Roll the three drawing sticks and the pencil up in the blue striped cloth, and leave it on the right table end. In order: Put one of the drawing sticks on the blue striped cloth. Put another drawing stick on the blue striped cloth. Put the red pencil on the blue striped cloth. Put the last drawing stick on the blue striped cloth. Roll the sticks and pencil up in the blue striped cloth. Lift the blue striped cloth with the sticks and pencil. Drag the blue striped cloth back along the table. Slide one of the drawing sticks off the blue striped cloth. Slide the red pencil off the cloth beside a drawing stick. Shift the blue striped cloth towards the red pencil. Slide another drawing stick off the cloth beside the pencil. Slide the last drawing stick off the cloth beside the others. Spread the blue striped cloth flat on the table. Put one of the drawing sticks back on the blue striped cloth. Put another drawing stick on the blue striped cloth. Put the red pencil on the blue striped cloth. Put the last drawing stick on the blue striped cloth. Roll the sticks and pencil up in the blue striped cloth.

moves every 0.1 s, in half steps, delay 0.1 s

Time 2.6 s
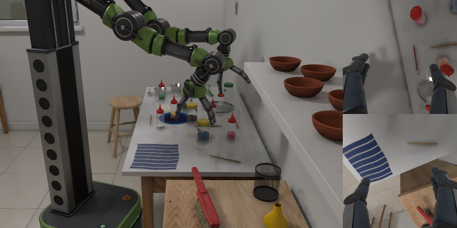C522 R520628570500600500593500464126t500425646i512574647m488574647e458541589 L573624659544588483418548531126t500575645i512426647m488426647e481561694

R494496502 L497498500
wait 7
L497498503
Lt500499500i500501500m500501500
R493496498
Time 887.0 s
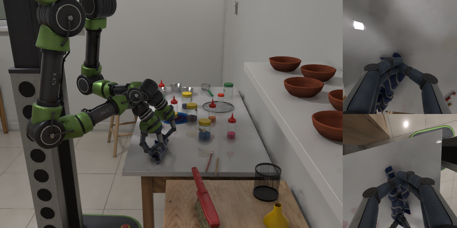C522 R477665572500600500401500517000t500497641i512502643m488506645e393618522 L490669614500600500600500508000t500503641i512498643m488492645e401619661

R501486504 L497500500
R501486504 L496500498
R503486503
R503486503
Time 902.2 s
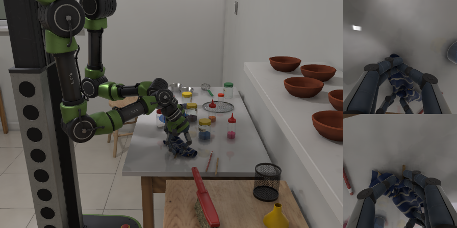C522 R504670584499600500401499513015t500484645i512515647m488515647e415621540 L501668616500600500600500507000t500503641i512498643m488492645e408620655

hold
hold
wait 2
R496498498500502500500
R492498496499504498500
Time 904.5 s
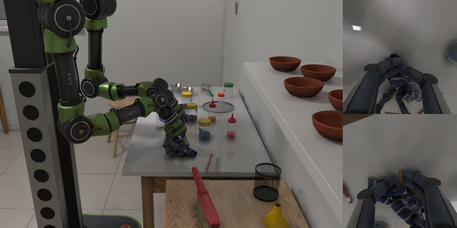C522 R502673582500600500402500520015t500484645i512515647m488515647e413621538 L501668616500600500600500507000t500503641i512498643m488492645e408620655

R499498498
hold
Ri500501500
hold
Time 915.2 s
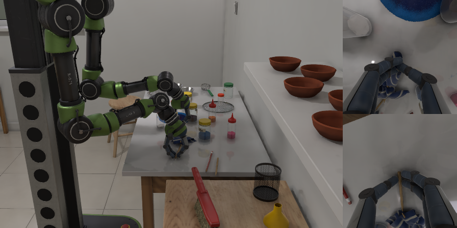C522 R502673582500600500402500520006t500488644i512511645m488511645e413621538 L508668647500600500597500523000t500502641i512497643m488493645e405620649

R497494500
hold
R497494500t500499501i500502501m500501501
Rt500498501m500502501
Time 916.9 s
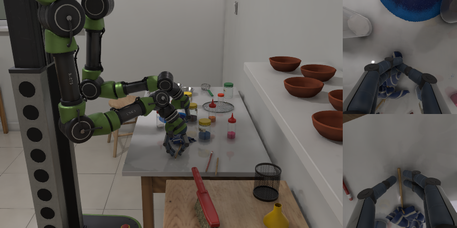C522 R502671584500600500402500520013t500485645i512515647m488514646e414621539 L508668647500600500597500523000t500502641i512497643m488493645e405620649

R508496535
R508498535
R508498535
R505498532
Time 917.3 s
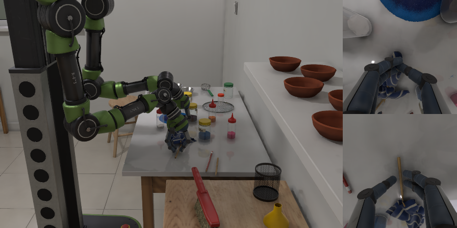C522 R504670590500600500402500521013t500485645i512514647m488514646e418621542 L508668647500600500597500523000t500502641i512497643m488493645e405620649

R505498525500502500500
R501500517
hold
hold
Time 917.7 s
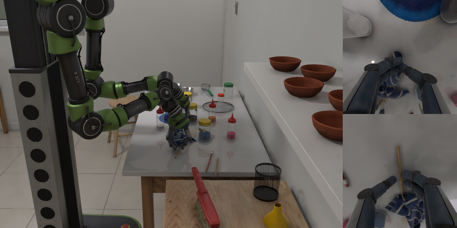C522 R505670595500600500402500522013t500485645i512514647m488514646e421621545 L508668647500600500597500523000t500502641i512497643m488493645e405620649

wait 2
R500500500
R499504498
R497506500
R497508500
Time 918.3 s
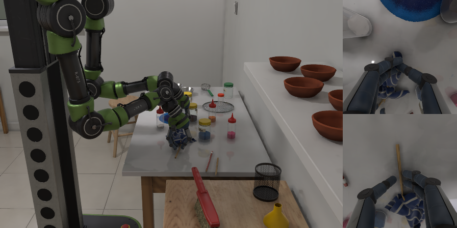C522 R505671595500600500402500522013t500485645i512514647m488514646e421621545 L508668647500600500597500523000t500502641i512497643m488493645e405620649

R497508500
R499508498
R497508500
R497506500
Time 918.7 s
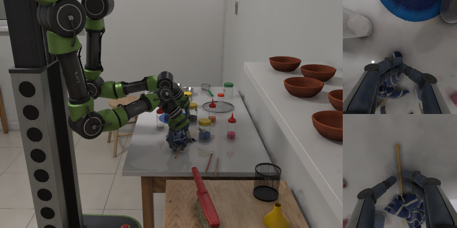C522 R505672595500600500402500522013t500485645i512514647m488514646e421621545 L508668647500600500597500523000t500502641i512497643m488493645e405620649

R498506501
R500506500
R499498498
R499498498m500501500
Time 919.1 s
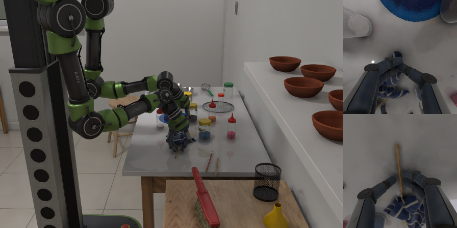C522 R505673595500600500402500522013t500485645i512514646m488514646e421621545 L508668647500600500597500523000t500502641i512497643m488493645e405620649

Ri500501500
hold
hold
hold
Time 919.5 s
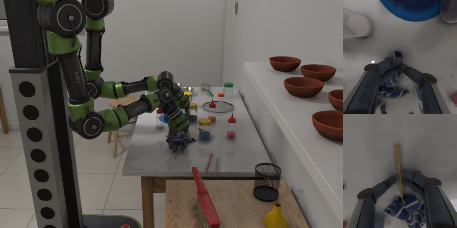C522 R505673595500600500402500522014t500485645i512515646m488515646e421621545 L508668647500600500597500523000t500502641i512497643m488493645e405620649

Ri500499500m500499500
Rt500504500i500495500m500496500
hold
Ri500495500m500496500
Rt500504500i500495500m500496500
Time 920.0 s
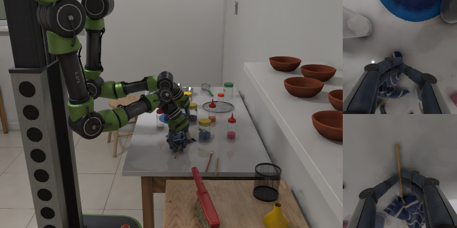C522 R505673595500600500402500522007t500488645i512511647m488512646e421621545 L508668647500600500597500523000t500502641i512497643m488493645e405620649

Ri500495500m500496500
Rt500504500i500495500m500496500
R498500501t500499500i500498500m500495500
R498502501t500501500m500499500
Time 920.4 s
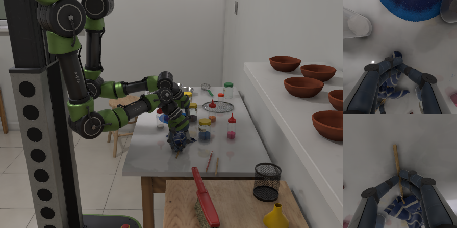C522 R505673595500600500402500522000t500490645i512507647m488508647e421621545 L508668647500600500597500523000t500502641i512497643m488493645e405620649

Rt500502499i500498499m500499499
Rt500503499m500500499
hold
R499502498
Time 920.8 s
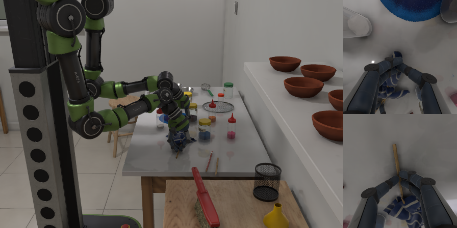C522 R505673596500600500402500522000t500490645i512507647m488508646e421621545 L508668647500600500597500523000t500502641i512497643m488493645e405620649

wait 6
R497502497
R495502491
R493502482
R490502472
R491502466
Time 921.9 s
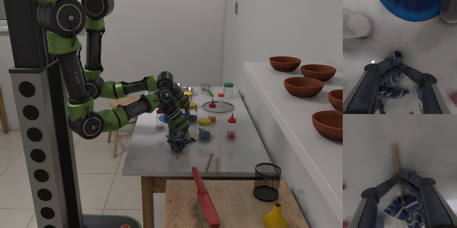C522 R505673595500600500402500522000t500490645i512507647m488508646e421621544 L508668647500600500597500523000t500502641i512497643m488493645e405620649

R492502462
R497502461
R504504463
R508504465500498500500
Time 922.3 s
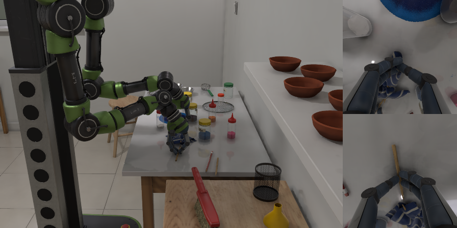C522 R504673589500600500402500522000t500490645i512507647m488508646e417621542 L508668647500600500597500523000t500502641i512497643m488493645e405620649

R512502464
R512502467
R513504471
R508504481
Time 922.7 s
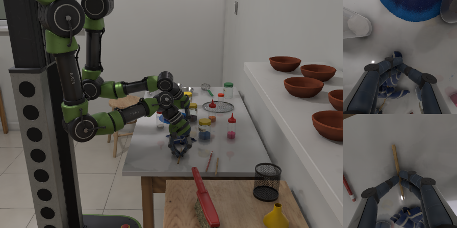C522 R506673583500600500402500521000t500491645i512507647m488508646e416621540 L508668647500600500597500523000t500502641i512497643m488493645e405620649

hold
R499502493
hold
hold
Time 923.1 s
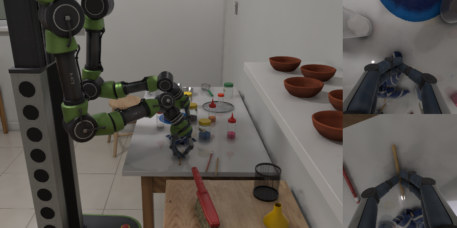C522 R507673581500600500402500521000t500491645i512507647m488508646e416621540 L508668647500600500597500523000t500502641i512497643m488493645e405620649

hold
R501504494
R505504491
R512502480
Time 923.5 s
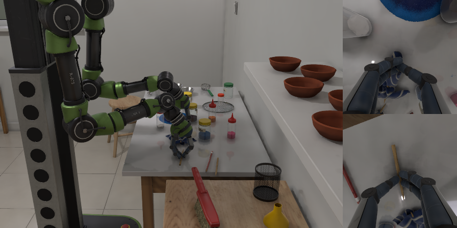C522 R508673581500600500402500521000t500491645i512507647m488508646e416621540 L508668647500600500597500523000t500502641i512497643m488493645e405620649

R520502471
R525502464
R528504464500502500500
R526502463
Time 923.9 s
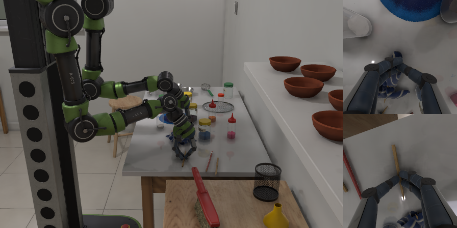C522 R511673577500600500402500521000t500491645i512507647m488509646e417621540 L508668647500600500597500523000t500502641i512497643m488493645e405620649

R528502462
R528502462
R528504462
R528502462
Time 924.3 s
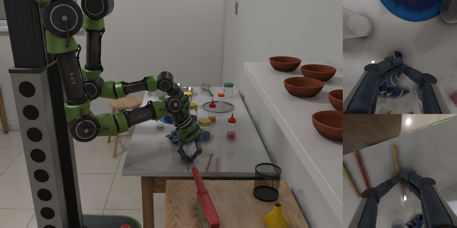C522 R516673571500600500402500522000t500491645i512507647m488509646e420621541 L508668647500600500597500523000t500502641i512497643m488493645e405620649

R526502463
R525502461
R524502460
R520504461
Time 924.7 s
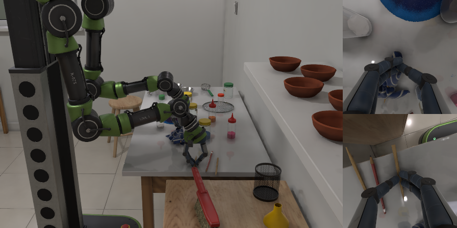C522 R521673565500600500402500522000t500491645i512507647m488509646e422621541 L508668647500600500597500523000t500502641i512497643m488493645e405620649

R515502465
R510502474
hold
hold
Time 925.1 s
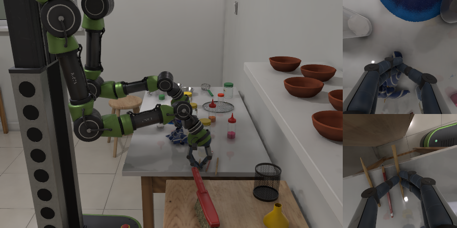C522 R524673559500600500402500522000t500491645i512507647m488509646e424621541 L508668647500600500597500523000t500502641i512497643m488493645e405620649

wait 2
R497498500t500501500i500499500
Rt500501500i500499500m500499500
Rt500499500i500501500m500502500
R499500498t500497500i500503500m500503500
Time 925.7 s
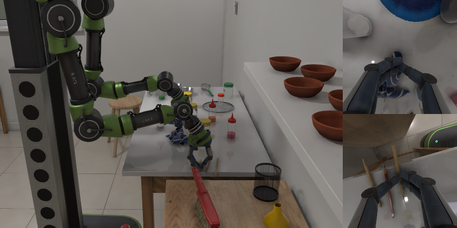C522 R525673558500600500402500522000t500491645i512507647m488509646e424621541 L508668647500600500597500523000t500502641i512497643m488493645e405620649

Rt500495500i500505500m500505500
hold
Rt500498500i500505500
hold
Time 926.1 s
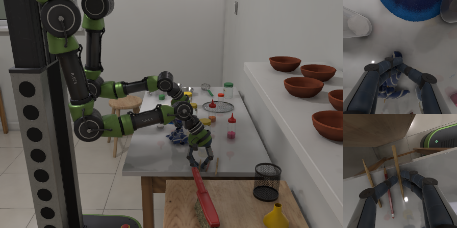C522 R525673558500600500402500522008t500486645i512511647m488513646e424621541 L508668647500600500597500523000t500502641i512497643m488493645e405620649

hold
R499494498
R499490498
hold
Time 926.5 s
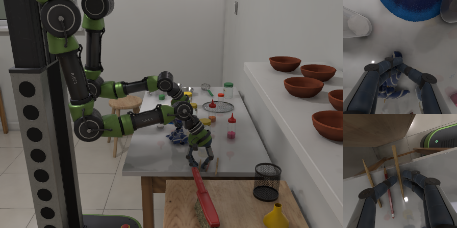C522 R525673558500600500402500522011t500486645i512514647m488514647e424621541 L508668647500600500597500523000t500502641i512497643m488493645e405620649

Rt500499500
hold
hold
R497494500
R497488500t500499500i500501500m500501500
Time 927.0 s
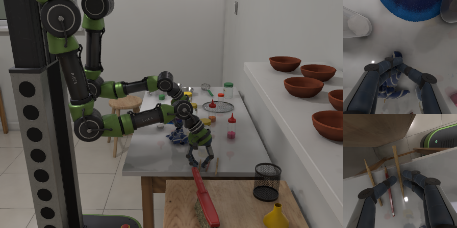C522 R525672558500600500402500522012t500485645i512514647m488514647e424621541 L508668647500600500597500523000t500502641i512497643m488493645e405620649

R495480504
R493474511498498501500
R487474526498496501500
R479478541500494500500
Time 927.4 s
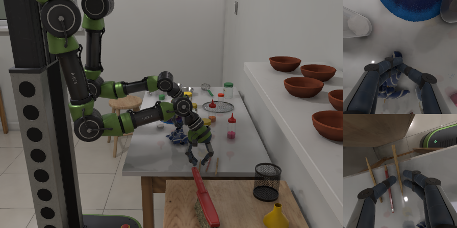C522 R524668559500600499402500521014t500484645i512515647m488514647e424621541 L508668647500600500597500523000t500502641i512497643m488493645e405620649

R473486556500492500500
R468488562501492502500
R469490567501490502500
R468488568500490500500
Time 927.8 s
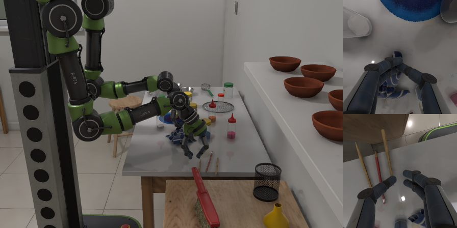C522 R520666569499600499401500517014t500484645i512515647m488515647e423621541 L508668647500600500597500523000t500502641i512497643m488493645e405620649

R468488568500490500500
R468488568500490500500
R468490568503490500500
R468492568503490500500
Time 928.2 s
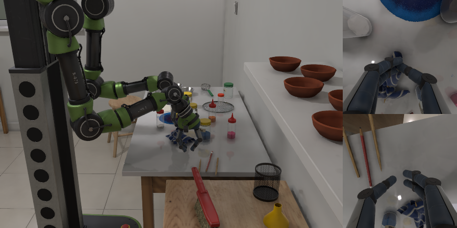C522 R514664581500600499401500511014t500484645i512515647m488515647e422621543 L508668647500600500597500523000t500502641i512497643m488493645e405620649

R472496567501488502500
R475502564500488500500
R480506558500488500500
R484508550500490500500
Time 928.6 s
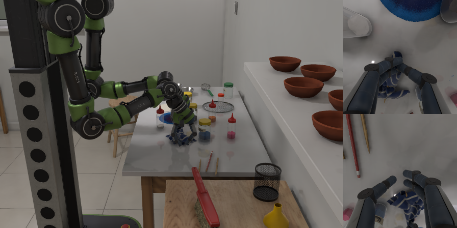C522 R510664592500600499400500504014t500484645i512515647m488515647e422621544 L508668647500600500597500523000t500502641i512497643m488493645e405620649

R488504536
R492502522500496500500
R496500511
R498500504
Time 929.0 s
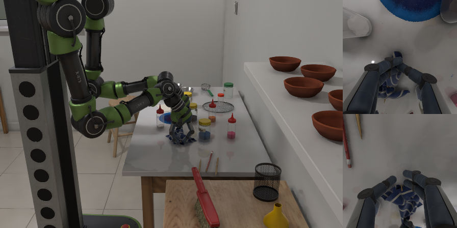C522 R508665598500600499400500500014t500484645i512515647m488515647e423620546 L508668647500600500597500523000t500502641i512497643m488493645e405620649

hold
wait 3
R498502501500498500500 L497500500
R498504501 L497504500
R500508503497496500500 L494506499
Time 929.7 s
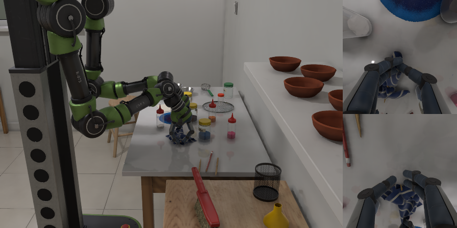C522 R508665599499600499400499499014t500484645i512515647m488515647e423620546 L508668647500600500597500523000t500502641i512497643m488493645e405620649

R500508503497496500500 L494508499
R501510504496496498500 L494508499
R500510503496496498500 L494508499
R500510503494496499500 L494506499
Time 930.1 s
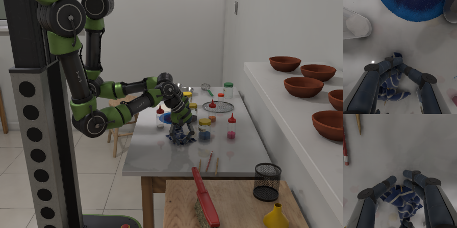C522 R508667600500600497400500497014t500484645i512515647m488515647e424620547 L508670647500600500597500523000t500502641i512497643m488493645e405620649

R500510503496496501500 L494506499
R501510504496496501500 L496506501
R500508503 L496504501
R500504503499498498500 L496502501
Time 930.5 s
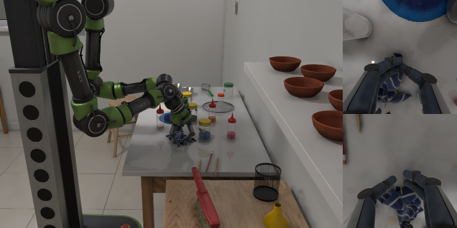C522 R508669600499600494400499495014t500484645i512515647m488515647e425620548 L507671647500600500597500523000t500502641i512497643m488493645e404620649

hold
L497500500
hold
hold
hold
